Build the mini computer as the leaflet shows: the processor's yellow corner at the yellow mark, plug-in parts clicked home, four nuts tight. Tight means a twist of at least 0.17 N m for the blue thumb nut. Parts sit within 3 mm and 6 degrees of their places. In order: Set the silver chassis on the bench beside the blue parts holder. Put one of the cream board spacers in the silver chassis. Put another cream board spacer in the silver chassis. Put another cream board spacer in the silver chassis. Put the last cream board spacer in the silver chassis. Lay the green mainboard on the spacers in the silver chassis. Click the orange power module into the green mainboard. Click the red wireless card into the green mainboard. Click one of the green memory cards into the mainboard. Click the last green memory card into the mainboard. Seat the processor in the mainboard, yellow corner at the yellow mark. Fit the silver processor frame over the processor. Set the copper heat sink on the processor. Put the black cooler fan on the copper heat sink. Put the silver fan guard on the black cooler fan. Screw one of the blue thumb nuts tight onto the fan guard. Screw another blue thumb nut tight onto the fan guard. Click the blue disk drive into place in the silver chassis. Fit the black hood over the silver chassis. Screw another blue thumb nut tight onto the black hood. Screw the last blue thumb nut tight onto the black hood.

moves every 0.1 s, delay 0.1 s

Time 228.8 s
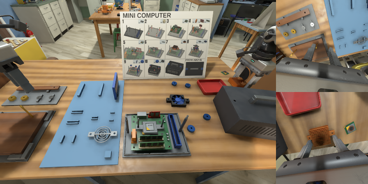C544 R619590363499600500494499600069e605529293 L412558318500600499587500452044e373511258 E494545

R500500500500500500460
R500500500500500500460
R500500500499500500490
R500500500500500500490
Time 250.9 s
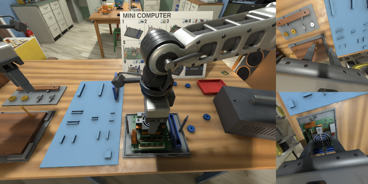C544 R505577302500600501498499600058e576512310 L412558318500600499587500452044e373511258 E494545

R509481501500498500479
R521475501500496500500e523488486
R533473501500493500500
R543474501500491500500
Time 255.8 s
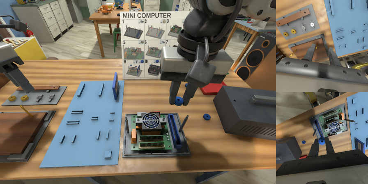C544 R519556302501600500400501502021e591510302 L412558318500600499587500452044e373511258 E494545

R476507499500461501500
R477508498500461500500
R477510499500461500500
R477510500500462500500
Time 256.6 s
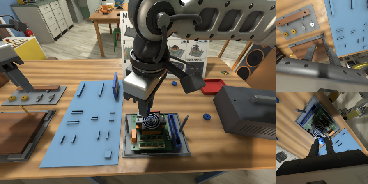C544 R500563302500600500455500411021e571516312 L412558318500600499587500452044e374511258 E494545

R492515500500486500500
R496513500500494500500
R499507500
hold
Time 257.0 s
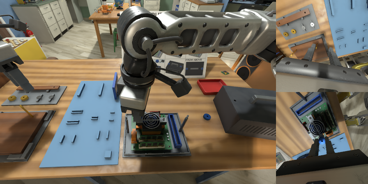C544 R496570301500600500477500403021e567520314 L412557318500600500587500452044e373511258 E494545

hold
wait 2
R500502501
R499504502
R499505501
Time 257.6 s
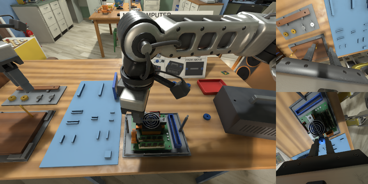C544 R496571302500600500477500403021e567521314 L412557318500600499587500452044e373511258 E494545

R500504500
R500504500
R499506500
hold
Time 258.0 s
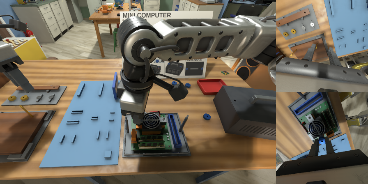C544 R496573302501600500477500403021e567522314 L412557318500600499587500452044e373511258 E494545

R499501500
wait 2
R499502500
R499503500500504500500
R499504500500523500500
R499504501500543500500
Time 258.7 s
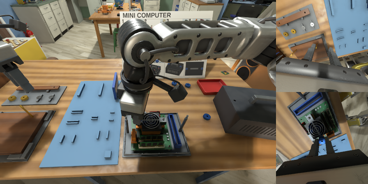C544 R496573302501600500475500403021e566522315 L412557318500600500587500452044e373511258 E494545

R499504501500553500500
R499504501500556500500e499494499
R499504501500556500500
R499504501501556500500
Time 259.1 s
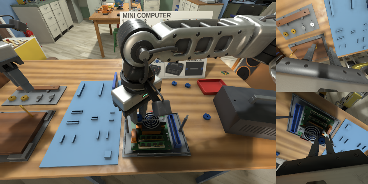C544 R496573302501600499418500442021e566520314 L412557318500600499587500452044e373511258 E494545

R499504501501556500500
R499504501500556500500
R499503501500556501500
R500503501500556500500
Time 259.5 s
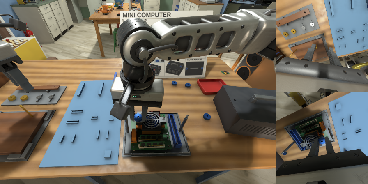C544 R496573302501600499402501519021e566518314 L412557318500600500587500452044e373511258 E494545

R500503501500556500500e501493499
R500503501500556500500
R499504500500555500500
R499504500500556500500
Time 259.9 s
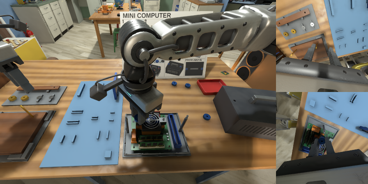C544 R496574302500600499447501585021e567516314 L412558318500600500587500451044e373511258 E494545

R500504500500556500500
R500503500500556500500e500492498
R500504501500556500500
R500504501500556500500
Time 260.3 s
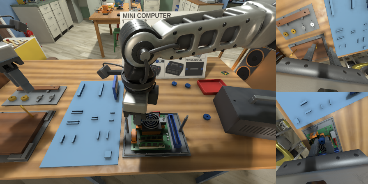C544 R496574302499600500525500597021e567513313 L412558318500600499587500452044e373511258 E494545

R500503501500556500500
R499503500500555500500e498491498
R499503500500555500500
R499503500500556500500
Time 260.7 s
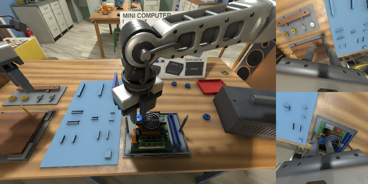C544 R496574302499600500587500549021e567510312 L412558318500600499587500452044e373511258 E494545

R499503500500556500500
R499503500500556500500
R499503500500556500500e497489497
R499504500500552500500
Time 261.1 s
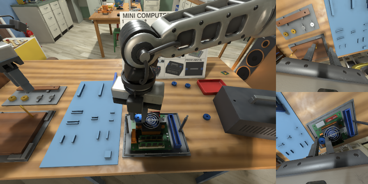C544 R496574302500600501596500471021e566506311 L412558318500600500587500452044e373511258 E494545

R499504500500533500500
R499504500500513500500
hold
hold
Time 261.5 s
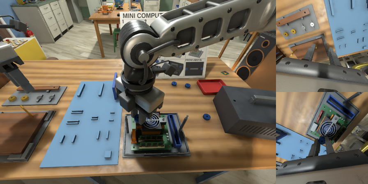C544 R496574302500600501570500429021e566503310 L412558318500600500587500452044e373511258 E494545

R499504500500500500514
R499504500500500500509
R499502501500497500500
R500499500500479501500
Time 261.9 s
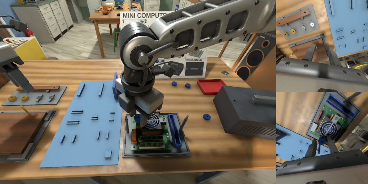C544 R496575302501600501570500429030e565503310 L412558318500600499587500452044e373511258 E494545

R500499500500459501500
R501500500500449500500
R501500500500448499500
R500500499500447500500e501506502
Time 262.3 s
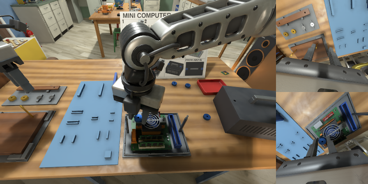C544 R496574302500600501596501471030e566506311 L412558318500600499587500452044e373511258 E494545

R500500500500447500500
R500500500500447500500
R500500500500447500500
R500500501500448500500
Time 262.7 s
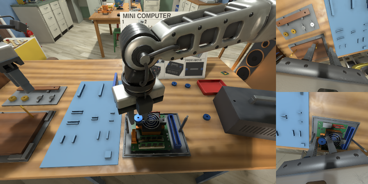C544 R496575302500600500589500546030e567510312 L412558318500600499587500452044e373512258 E494545

R500500500500448500500
R500500500500447500500
R500500500500447500500e500505501
R500500501500447500500
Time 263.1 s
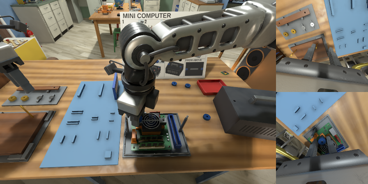C544 R496575302500600500531500595030e567514313 L412558318500600499587500452044e373512258 E494545

R500500500500447500500
R501501500500447500500
R501500500500448500500
R500500500500448500500
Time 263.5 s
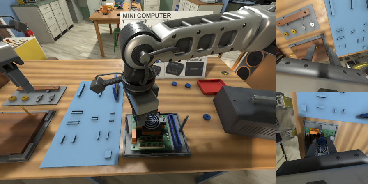C544 R496574302500600500455500589030e567516313 L412558318500600499587500452044e373512258 E494545

R500500500500447500500e500502500
R500500500500447500500
R500500500500447500500
R500500500500447500500
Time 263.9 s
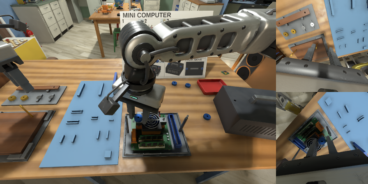C544 R496574302500600500405500532030e567518314 L412557318500600499587500452044e373511258 E494545

R500500500500447500500
R500500500500448500500
R500500500500448500500
R500500500500447500500e499501500
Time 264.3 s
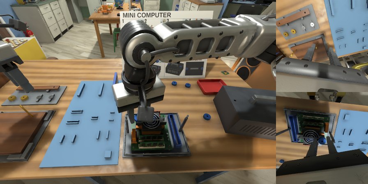C544 R496574302500600500410500457030e567521314 L412557318500600500587500452044e373511258 E494545

R500500500500447500500
R500500500500447500500
R500499500501451500500
R500499500501469500500
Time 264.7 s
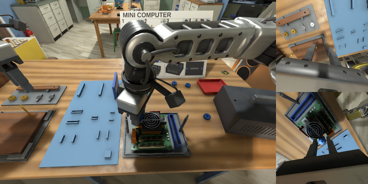C544 R496574302500600500467500406030e567522314 L412557318500600499587500452044e373511258 E494545

R499500500500488500500
hold
R500500500500501500470
hold
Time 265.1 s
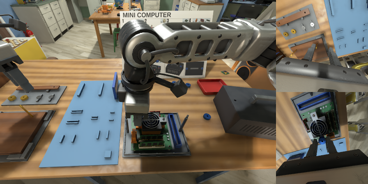C544 R496574302500600500494500400030e567523314 L412557318500600499587500452044e373511258 E494545

hold
hold
R500500500500504500500
R500500500500523500500
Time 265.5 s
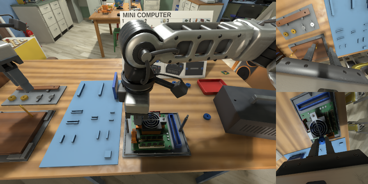C544 R496574302500600500493500400021e567523314 L412557318500600499587500452044e374511258 E494545

R501500500500544500500
R501500500500554500500
R501500500500556500500e500492499
R501500500500557500500
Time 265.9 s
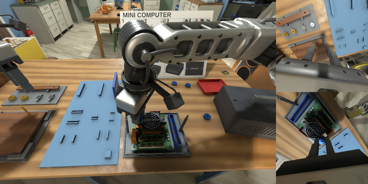C544 R496574302500600500444500417021e567522314 L412557318500600499587500452044e374511258 E494545

R501500500500557500500
R501500500500557500500
R501500500500557500500
R501500500500557500500e501493499
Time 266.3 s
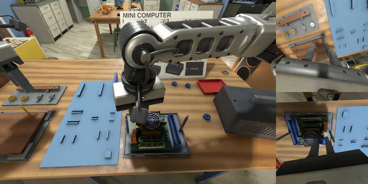C544 R496574302500600500401500487021e567520314 L412558318500600499587500452044e374511258 E494545

R501500500500557500500
R501500500500557500500
R501500500500557500500e500491498
R501500500500556500500
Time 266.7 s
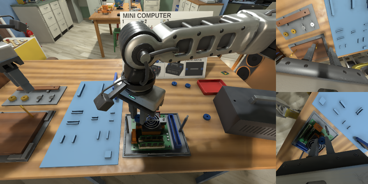C544 R496574302500600500424500565021e567518314 L412558318500600499587500452044e373511258 E494545

R500500500500556500500
R500500500500557500500
R500500500500557500500
R500500500500557500500e501490498
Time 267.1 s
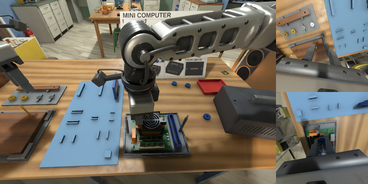C544 R496574302500600500497500600021e567514313 L412557318500600499587500452044e373511258 E494545

R500500500500557500500
R500500500500557500500
R500500500500557500500
R500500500500556500500
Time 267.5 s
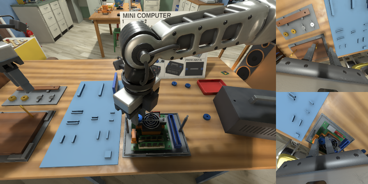C544 R496574302500600500572500569021e567511312 L412558318500600499587500452044e373511258 E494545

R500500500500556500500e499489497
R500500500500557500500
R500500500500557500500
R500500500500557500500
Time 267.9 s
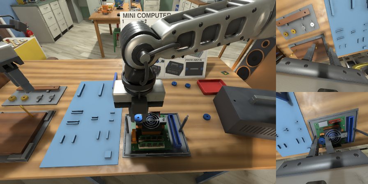C544 R496574302500600500600500493021e567507311 L412558318500600499587500452044e373511258 E494545

R500499500500553500500
R500499500500534500500
hold
hold
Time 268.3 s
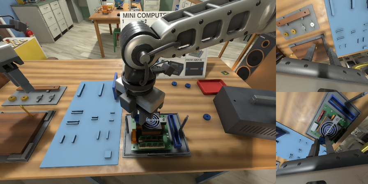C544 R496574302500600500572500430021e566504310 L412558318500600499587500452044e373511258 E494545

hold
R500499500500500500500
R500499500500500500514
R500499500500500500509
hold
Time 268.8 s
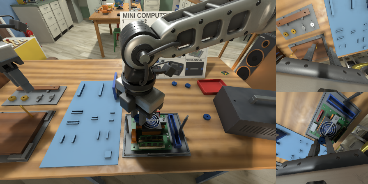C544 R496574302500600500571500429035e566504310 L412558318500600499587500452044e373511258 E494545

hold
R500500500500496500500
R500501500500478500500
R500501500500459500500e501505502
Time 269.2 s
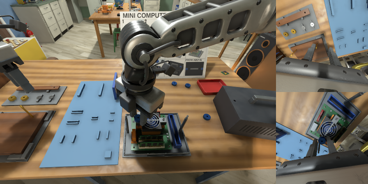C544 R496574302500600500575500434030e566504310 L412558318500600499587500452044e373511258 E494545

R500500501500450500500
R500500501500448500500
R500501500500447500500
R500500499500447500500
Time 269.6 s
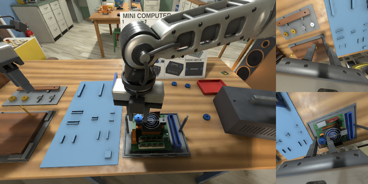C544 R496574302500600500600500500030e567507311 L412558318500600499587500452044e373512258 E494545

R500500499500447500500
R500500500500447500500
R500501500500447500500e500505501
R500500500500448500500
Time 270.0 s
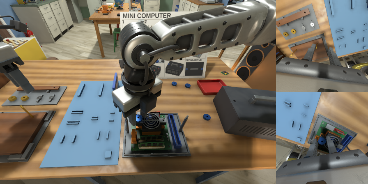C544 R496574302500600500571500571030e567511312 L412558318500600499587500452044e373512258 E494545

R500500499500448500500
R500500500500447500500
R501500500500447500500
R501500500500447500500
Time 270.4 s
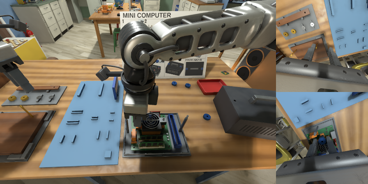C544 R496574302500600500501500600030e567514313 L412558318500600499587500452044e373511258 E494545

R500500500500447500500
R500500501500447500500e500504501
R500500500500448500500
R500500500500448500500
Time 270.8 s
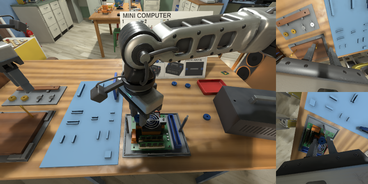C544 R496574302500600500430500572030e567517314 L412558318500600499587500451044e373512258 E494545

R500500500500447500500
R499500500499447500500
R500500500500447500500
R500500500500447500500e499501500
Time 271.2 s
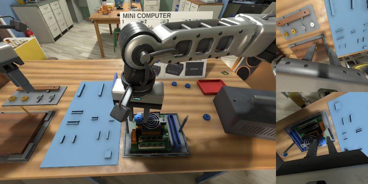C544 R496574302500600499400500502030e567520314 L412558318500600499587500452044e373512258 E494545

R500500500500447500500
R500500500500448500500
R500500500500448500500
R500500500500447500500
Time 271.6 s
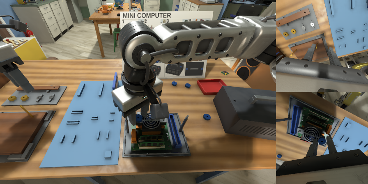C544 R496574302500600500427500432030e567521314 L412558318500600499587500452044e373511258 E494545

R500500500500447500500
R500501500500451500500
R500500500500469500500
R500500500500488500500
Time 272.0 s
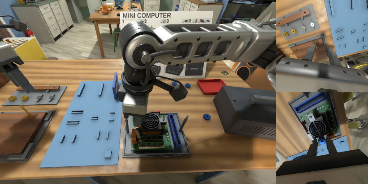C544 R496574302500600500490500400030e567524315 L412558318500600499587500452044e373511258 E494545

hold
R500500500500500500470
hold
hold
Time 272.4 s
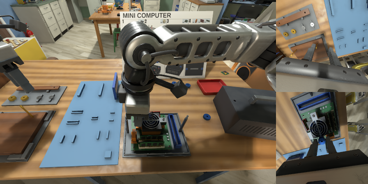C544 R496574302500600500495500400021e567524315 L412558318500600499587500452044e373511258 E494545

hold
R500500500500504500500
R500500500500524500500e500493499
R500500500500545500500
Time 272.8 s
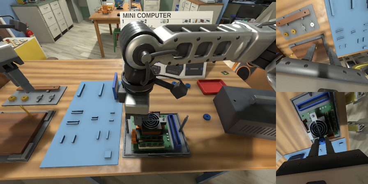C544 R496574302500600500489500401021e567524315 L412558318500600499587500452044e373511258 E494545

R500500500500555500500
R500500500500556500500
R500500500500556500500
R500500500500557499500
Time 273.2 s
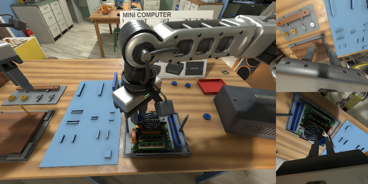C544 R496574302500600500422500438021e567521314 L412557318500600500587500452044e373511258 E494545

R500500500500557500500
R500500500500557500500
R500500500500557500500e500492499
R500500501500557500500
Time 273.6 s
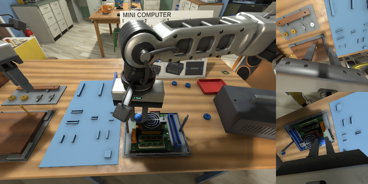C544 R496574302500600500401500517021e567519314 L412557318500600499587500452044e373511258 E494545

R500500500500557500500
R500500500500557500500
R500500500500557500500
R500500500500557500500e499490498
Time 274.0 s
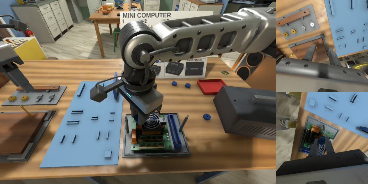C544 R496574302500600500447500585021e567517314 L412558318500600499587500452044e373511258 E494545

R500500500500557500500
R500500500500557500500
R500500500500557500500
R500500500500557500500
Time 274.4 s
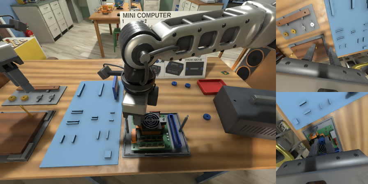C544 R496574302500600500527500596021e567513313 L412558318500600499587500452044e373511258 E494545

R500500500500556500500
R500500500500556500500e498488497
R500500500500557500500
R500500500500557500500
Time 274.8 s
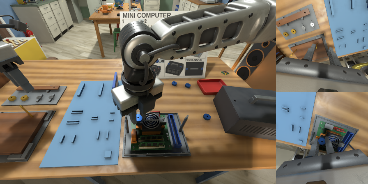C544 R496574302500600500589500545021e567510312 L412558318500600499587500452044e373511258 E494545

R500500500500557500500
R500500500500557500500
R500500500500557500500
R500500500500553500500
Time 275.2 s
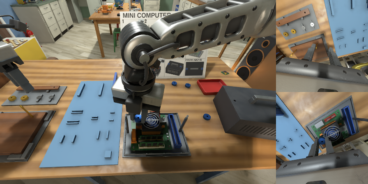C544 R496574302500600500593500463021e566506311 L412558318500600499587500452044e373511258 E494545

R500500500500534500500
hold
hold
hold
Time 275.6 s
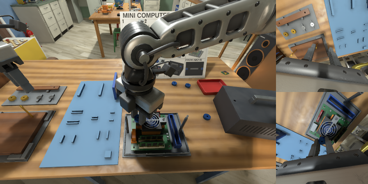C544 R496574302500600500571500430021e566504310 L412558318500600499587500452044e373511258 E494545

R500500500500500500515
R500500500500500500509
hold
hold
R500500500500488500500
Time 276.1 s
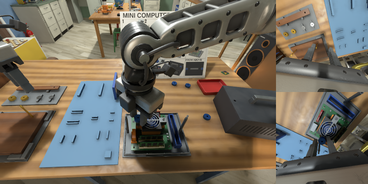C544 R496574302500600500571500430030e566504310 L412558318500600499587500452044e373511258 E494545

R500500500500468500500e501503501
R500500500500453500500
R500500500500448500500
R500500500500447500500
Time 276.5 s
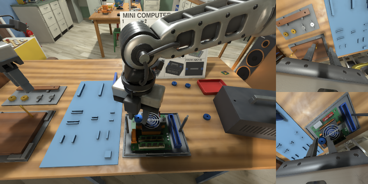C544 R496574302500600500596500472030e566505311 L412558318500600499587500452044e373511258 E494545

R500500500500447500500
R500500500500448501500
R500500500500448501500e501505501
R501500500500447500500
